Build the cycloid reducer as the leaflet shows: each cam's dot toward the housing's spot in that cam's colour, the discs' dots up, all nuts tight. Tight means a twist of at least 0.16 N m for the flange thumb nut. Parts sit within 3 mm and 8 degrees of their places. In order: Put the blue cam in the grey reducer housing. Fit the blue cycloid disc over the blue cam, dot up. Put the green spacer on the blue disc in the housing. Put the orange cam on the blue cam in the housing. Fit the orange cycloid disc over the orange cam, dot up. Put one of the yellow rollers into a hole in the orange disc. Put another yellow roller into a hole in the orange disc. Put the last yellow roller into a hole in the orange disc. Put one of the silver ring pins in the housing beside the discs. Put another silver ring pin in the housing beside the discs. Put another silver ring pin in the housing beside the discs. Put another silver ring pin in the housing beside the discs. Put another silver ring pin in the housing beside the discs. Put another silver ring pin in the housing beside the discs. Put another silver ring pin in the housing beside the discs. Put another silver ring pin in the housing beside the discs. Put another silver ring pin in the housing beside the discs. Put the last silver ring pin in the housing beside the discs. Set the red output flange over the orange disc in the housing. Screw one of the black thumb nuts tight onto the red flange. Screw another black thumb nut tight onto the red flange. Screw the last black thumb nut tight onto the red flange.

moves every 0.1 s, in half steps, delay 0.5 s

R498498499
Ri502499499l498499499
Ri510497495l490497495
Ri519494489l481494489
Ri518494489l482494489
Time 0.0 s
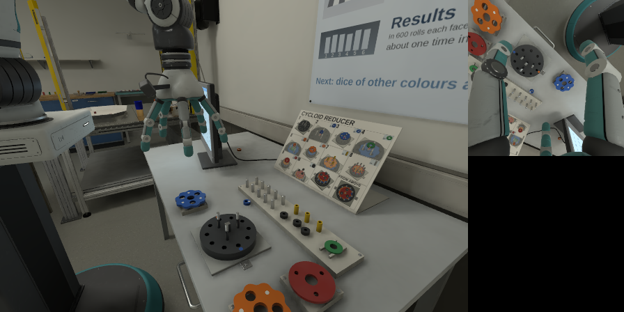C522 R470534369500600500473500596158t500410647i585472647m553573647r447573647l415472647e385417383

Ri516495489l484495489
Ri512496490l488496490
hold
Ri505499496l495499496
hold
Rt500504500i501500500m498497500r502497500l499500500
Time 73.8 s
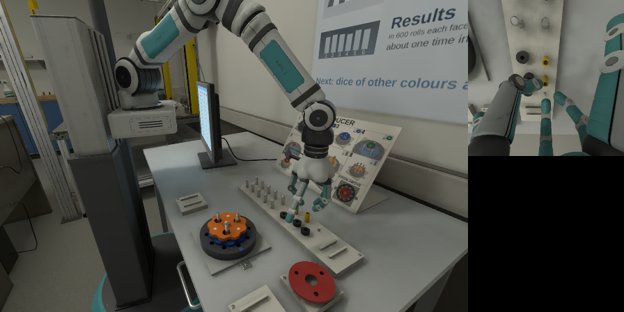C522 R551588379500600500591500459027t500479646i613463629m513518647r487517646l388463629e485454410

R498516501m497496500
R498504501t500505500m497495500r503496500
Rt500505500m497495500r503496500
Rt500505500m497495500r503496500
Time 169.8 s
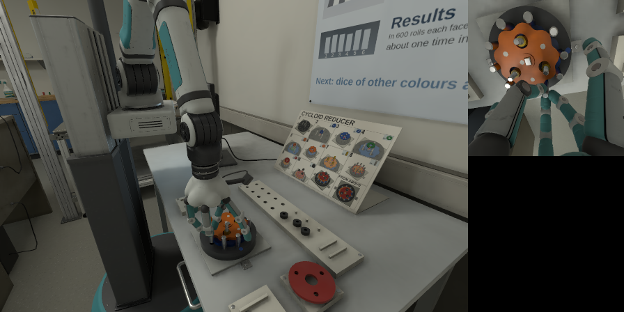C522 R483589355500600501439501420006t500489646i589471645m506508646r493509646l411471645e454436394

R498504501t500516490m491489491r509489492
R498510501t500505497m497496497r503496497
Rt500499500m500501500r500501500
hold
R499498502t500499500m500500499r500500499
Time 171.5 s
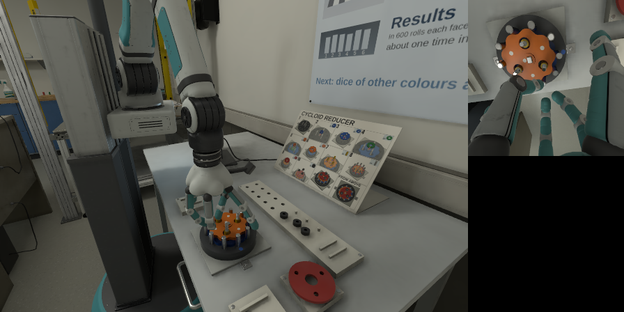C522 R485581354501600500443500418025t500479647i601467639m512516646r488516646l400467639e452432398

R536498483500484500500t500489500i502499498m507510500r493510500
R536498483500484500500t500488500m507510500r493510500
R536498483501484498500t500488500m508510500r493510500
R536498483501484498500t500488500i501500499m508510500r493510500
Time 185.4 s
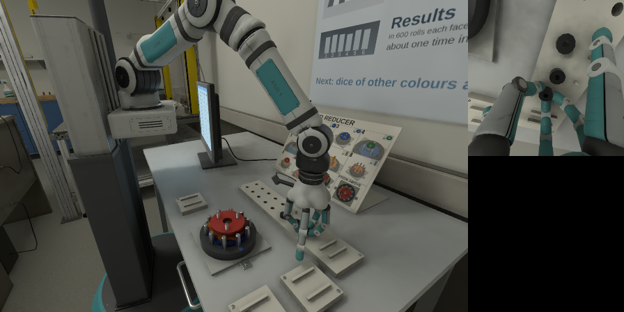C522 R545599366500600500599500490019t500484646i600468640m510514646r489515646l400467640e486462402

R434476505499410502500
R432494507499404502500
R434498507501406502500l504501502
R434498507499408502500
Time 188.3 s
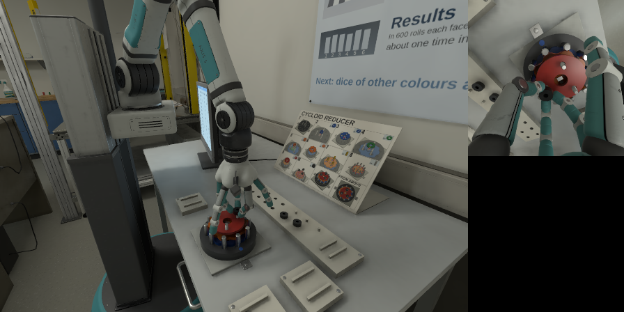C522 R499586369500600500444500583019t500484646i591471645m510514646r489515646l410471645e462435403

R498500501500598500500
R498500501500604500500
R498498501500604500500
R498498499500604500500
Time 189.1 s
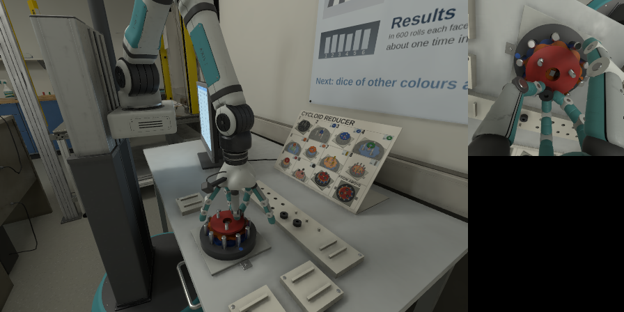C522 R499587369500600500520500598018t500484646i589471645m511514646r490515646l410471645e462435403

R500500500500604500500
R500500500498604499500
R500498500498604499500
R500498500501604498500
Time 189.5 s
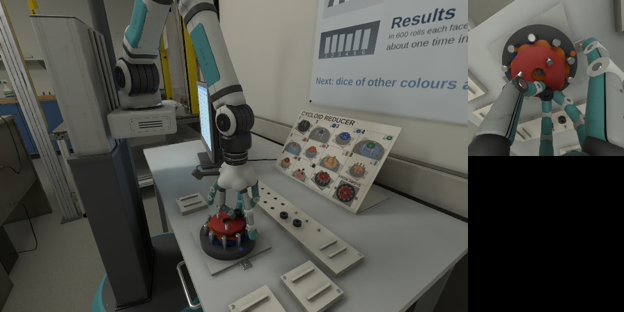C522 R499587369500600500584500554018t500484646i589471645m511514646r491515646l410471645e462436402

R500500500501604498500
R499498498500604500500
R499498498500604500500
R498500499500604500500
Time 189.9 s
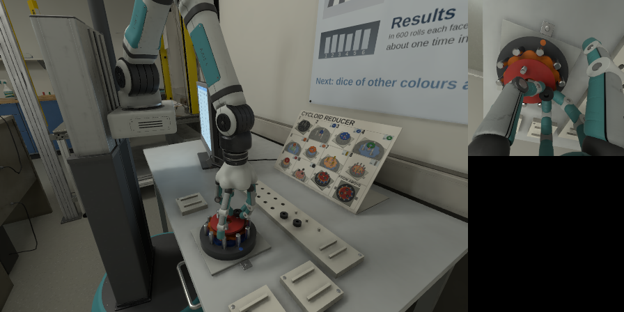C522 R499587370500600500597500478018t500484646i589471645m511514646r491515646l410471645e463435403

R498498499500604500500
R498498499500604500500
R498500499500604500500
R498500499501604498500
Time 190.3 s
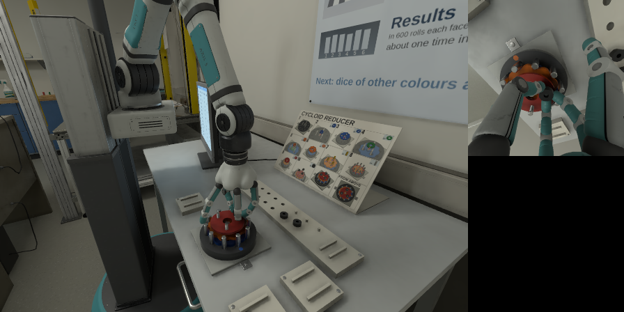C522 R499587370500600500552500415018t500484646i589471645m511514646r490514646l410471645e462435403

R498498499498604499500
R498498499500604500500
R498500499500604500500
R498500499500604500500
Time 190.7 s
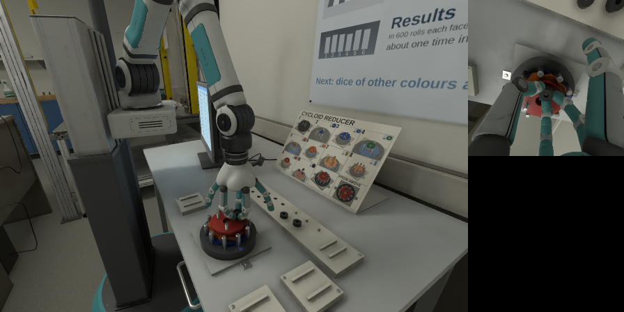C522 R499587370500600500475500403018t500484646i589471645m511514646r490514646l410471645e463436403

R498498499500604500500t500520487m488486489r510484489
R498498499500596500500t500510495m494493496r505492496
R498500501500580500500t500499500m500499500r501500500
R498500501498552499500m501500500r500501500
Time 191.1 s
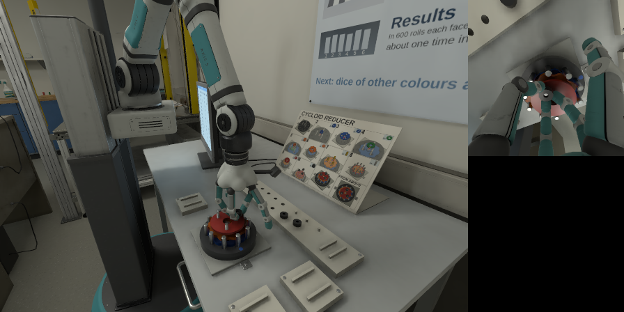C522 R499587370500600500413500450018t500484646i589471645m510514646r490514646l410471645e463436402

R498500501498522499500m500501500
R500500500500486500500t500500499m500501499r499500499
R500500500500452500500t500499499m500502499r499501499
R498498501500426500500t500496499m502503499r497503499
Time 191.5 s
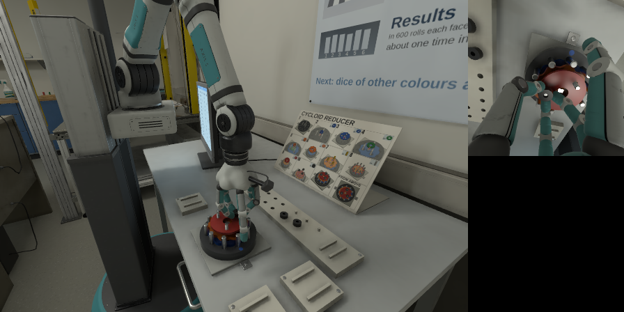C522 R499587369500600500403500526018t500484646i589471645m510514646r489514646l410471645e463436402

R498498501500410500500t500496500m503503500
R498498499500402500500m502502500r499502500
R500498500500400500500i510497495r500501501l490497495
R499498502500400500500t500499501i513496492m501501501l487496492
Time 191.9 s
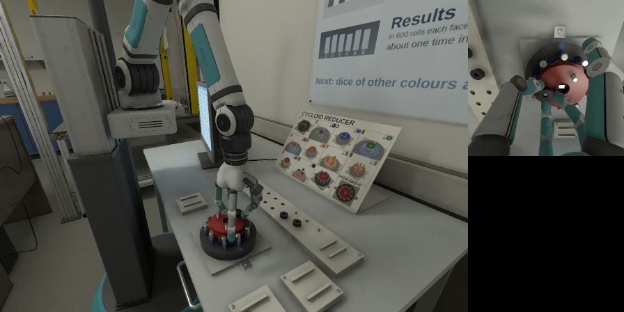C522 R499587369500600500410500543022t500481646i589471645m511515646r488516646l410471645e463436402

R498500501500400500500i513496492l487496492
R498500501500400500500i513496491l489496492
R500498500500400500500r500501500l489496491
R500498500500400500500i508497494l491497493
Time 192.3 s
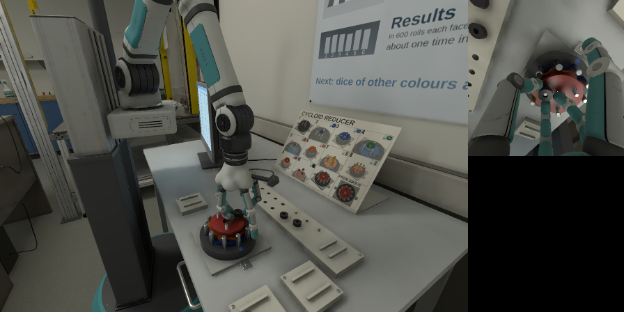C522 R499587369500600500405500470029t500478646i589471645m513518646r486518645l410471645e463436402

R498498501500400500500i506498495
R498498501500400500500l497499497
R500498500500400500500
R500498500500400500500
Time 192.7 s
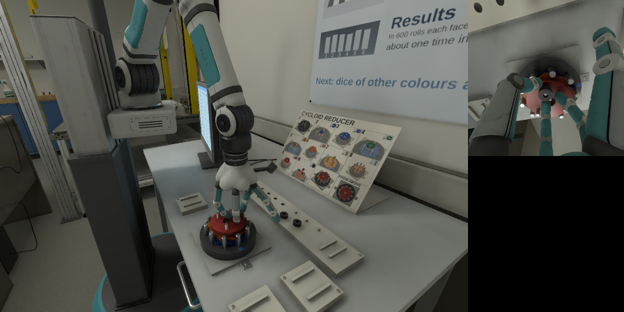C522 R499588369500600500444500417031t500477647i603467637m514519647r486519646l397467637e463436402

R498498501500400500500
R498498501500400500500t500499500
R498500501500400500500
R499500502498398499500
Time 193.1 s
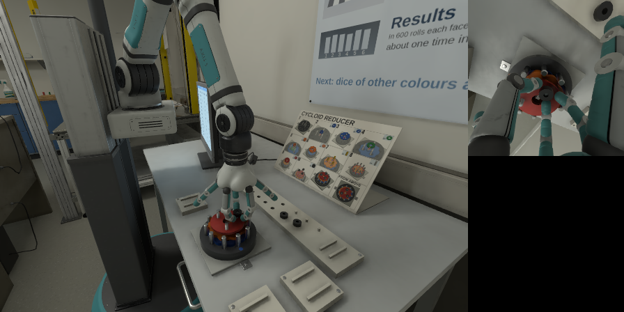C522 R499587369500600500518500402031t500477647i612464630m514519647r486520646l388464630e463436402

R500498500498398499500
R500498500500400500500
R498498501500400500500
R498498501500400500500
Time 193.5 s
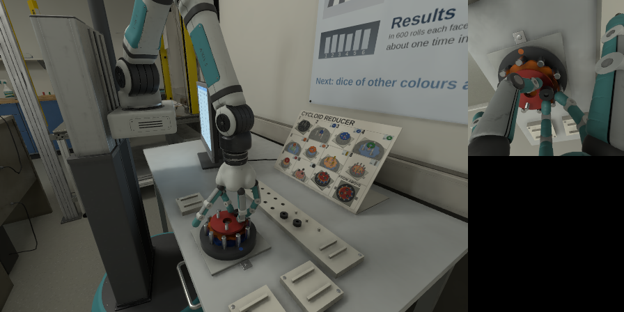C522 R499587369500600500581500442032t500476647i612464630m514519647r486520646l388463629e462436402

R498498499500400500500
R498498499500400500500
R499498502498400499500
R499498502498400499500
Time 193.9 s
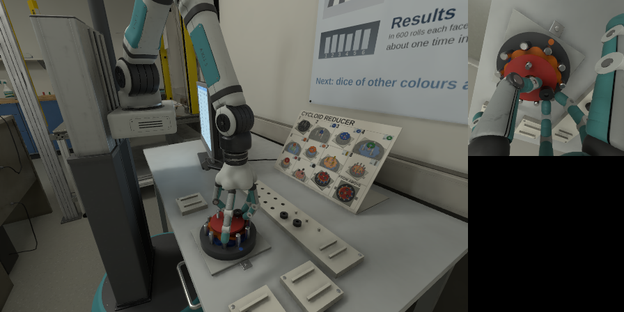C522 R499588369500600500599500516032t500476647i612464630m514519647r486520646l388463629e463436402

R498500501499400502500
R498500499500400500500
R499498502500402500500t500502500m499498500r500499500
R499498502500414500500t500505500m497496500r502496500
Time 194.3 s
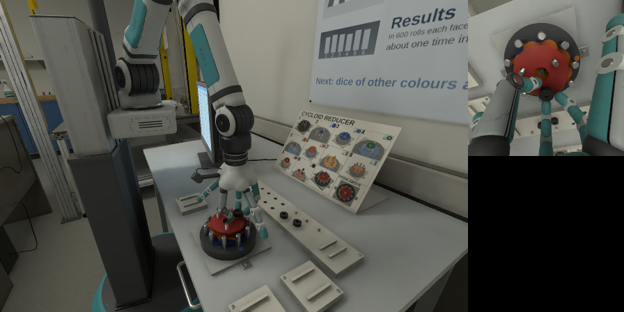C522 R499587369500600501560499580032t500476647i612464630m514519647r486520646l388463629e462436402

R498498501500430500500
R498498499500460500500t500505500m497496500
Rt500505500m496496500r503496500
Rt500505500m497495500
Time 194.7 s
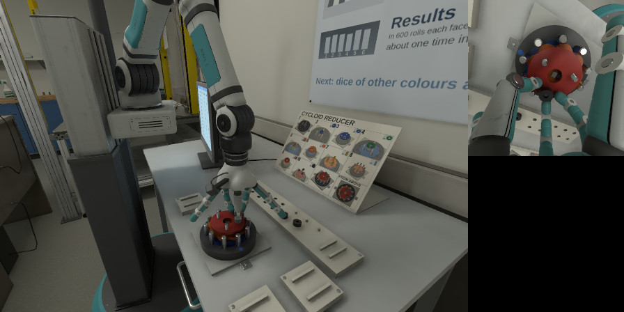C522 R499588369500600500487500599032t500476647i612464630m514519647r486520646l388463629e463436402

R499498502499500498500t500504498m497496498r502498499
Rt500512493i497501502m493490493r506491494l503501503
R498500499500500500500t500520486i494502505m488484487r511485489l505502505
R500500500t500522485i494502505m487482486r512484488l506502505
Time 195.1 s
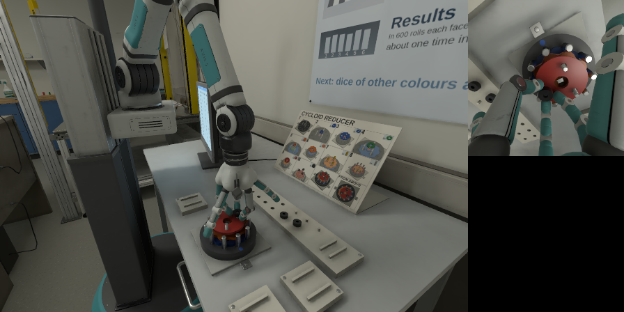C522 R499587369500600500440500580024t500481647i612464630m512516647r488516646l388463629e463436402

R499498502500504500500i494502505m488483487l506502505
R499498502500530500500i494502505l506502505
R499498502500558500500i494502505l506502505
R498496501500580500500i494502504r510484489l506502504
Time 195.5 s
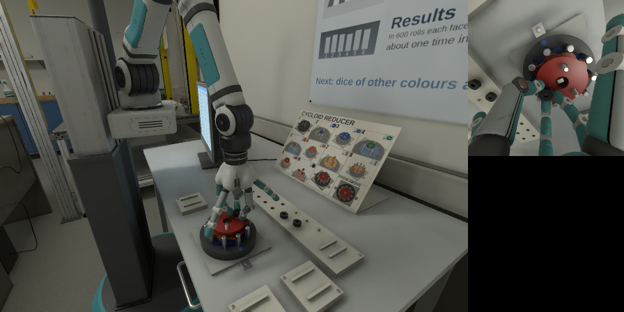C522 R499587369500600500439500579019t500483647i611464631m510514647r489515646l389464630e462436402

R498498499500594500500t500520487i494502504l506502504
R500498500500600500500i494502504m486484487l505502504
R500496500500600500500i494502504l506502504
R500498500498600499500
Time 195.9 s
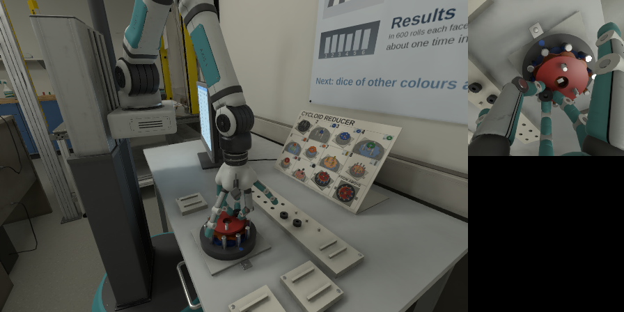C522 R499588369500600500447500585018t500484646i605466636m511513647r490515646l395466636e463436402

R500498500498602499500i497501501l501500500
R500496500501600498500l500500499
R500498500501600498500i499500500r509484489l501500500
R500498500500600500500i497501501l503501501
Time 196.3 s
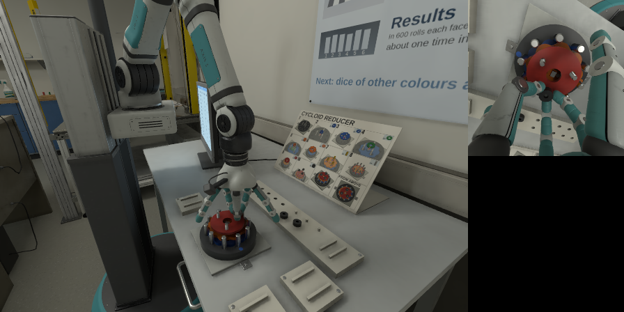C522 R499588370500600500513500599018t500484646i598468641m511513647r490515646l401468640e463436402

R500496500500600500500i496501502l505501502
R500498500500600500500
R498498499500602500500
R498496499500602500500
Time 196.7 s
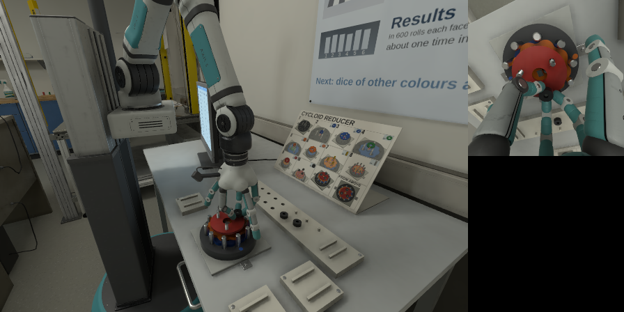C522 R499588370500600500578500562018t500484646i593470644m511513647r490515646l405469643e463436402

R498498499500600500500
R499498498500600500500
R498496499500600500500
R498498499498600499500
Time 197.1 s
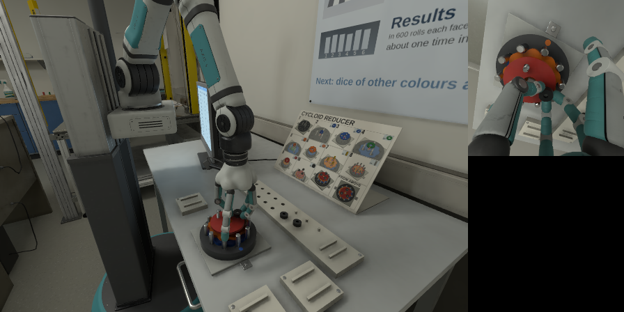C522 R499588370500600500600500490018t500484646i590471645m511513646r490515645l409470644e463436402

R498498499498600499500
R498496499501600498500
R498498499501600498500
R498498499500602500500
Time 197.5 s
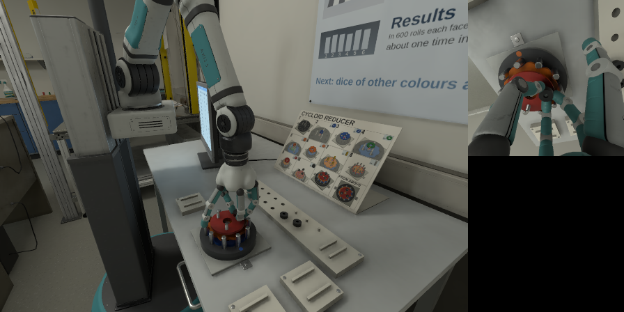C522 R499588370500600500564501423018t500484646i589471645m511513646r490515645l410470644e463436402

R498496499500602500500
R498498499500600500500
R498498499500600500500
R498496501500600500500
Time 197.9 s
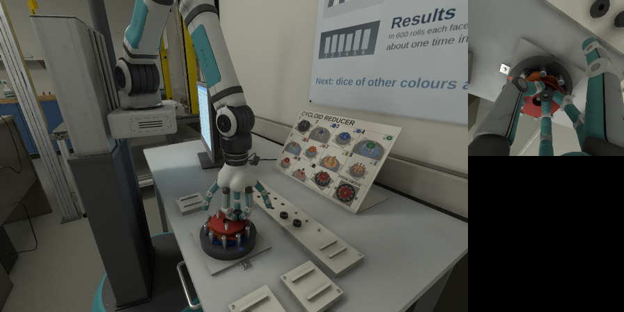C522 R499588370500600500493500400018t500484646i589471645m511513646r490514645l410470644e463436402

R498498501500600500500
R498498501500600500500
R498496501500594500500t500512494m492491494r505491495
R498498501500582500500t500501500m499499500r501499500
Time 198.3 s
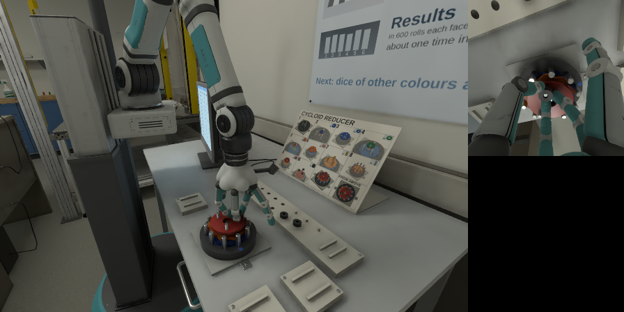C522 R500588369500600500425500434018t500483646i589471645m510513646r490514645l410470644e463436402

R498498501500560500500t500499500m500501500r500501500
R498498501500528500500m500501500
R500498500500494500500t500500499m500501499r499500499
R500498500500460500500t500500499m500501499r499500499
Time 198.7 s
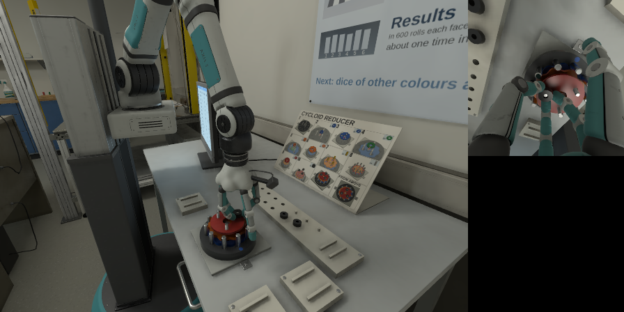C522 R499588369500600500400500505018t500484646i589471645m510513646r490514645l410470644e463436402

R498498501500432500500t500496499m502503499r497503499
R498498501498412499500m503503499
R498498501498402499500t500496500m502502500
R500498500500400500500i508497496m502502501r500501501l492498496
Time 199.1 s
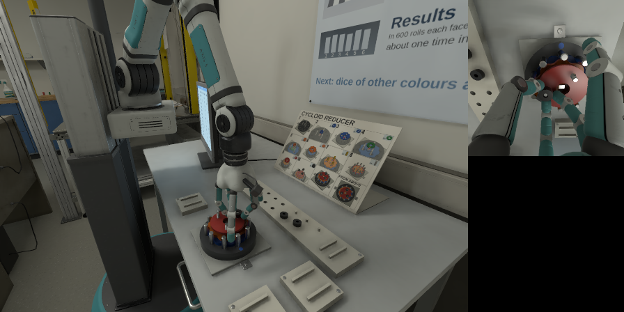C522 R499588370500600500412500548022t500481647i589471645m511515647r489516646l410470644e463436402

R500498500500400500500i513496492r500500501l487496493
R498498501500400500500i513496492r500500501l487496492
R498498501500398500500t500500501i513496491l487496491
R500498500500400500500i511497492l489497491
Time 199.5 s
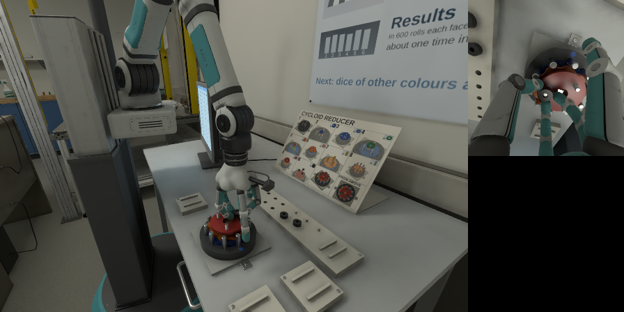C522 R499588369500600500400500503027t500478646i589471645m513517646r487518645l410470644e463436402

R500500500500400500500i509497493l491497493
R498500501500400500500i506498495
R498498501500400500500l497499498
R498498501500400500500i502499498
